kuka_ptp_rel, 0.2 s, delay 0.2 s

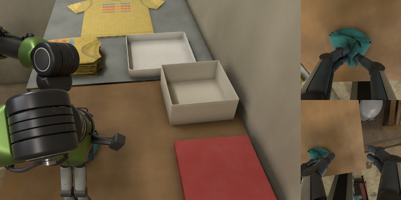R joints 11 -4 117 43 -110 103, 433 -218 164, 0 0 -100, -13 -99 0, 79, tips 0 -49 146, 12 48 147, -12 47 147. L joints -37 -2 99 29 -89 107, 367 -34 60, 6 16 -99, -37 -91 -17, 2, tips 0 11 145, 12 -8 147, -12 -8 147. Torso joints 722. Base. Camera 527 -525 636, 8 73 -68, 99 -11 -1

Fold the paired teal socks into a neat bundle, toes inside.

R: GRIP(80.4)
L: PTP_REL {A1 0.18, A2 0.02, A3 1.09, A4 0.31, A5 -0.95, A6 0.33}
L: GRIP(13.2)
L: SET_thumb({thumb_x 0.0, thumb_y 19.1, thumb_z 4.1})
L: SET_index({index_x 0.0, index_y -17.1, index_z 3.0})
L: SET_middle({middle_x 0.0, middle_y -18.1, middle_z 3.0})
